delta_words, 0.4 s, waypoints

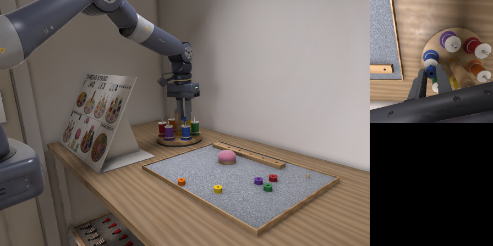R -12 229 988, 2 100 3, -83 0 56, 20. Base. Camera 333, -1 25 97, 100 5 0

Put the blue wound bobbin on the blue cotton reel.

R right 1 down 12 tipaway 0 close 3 B500500500
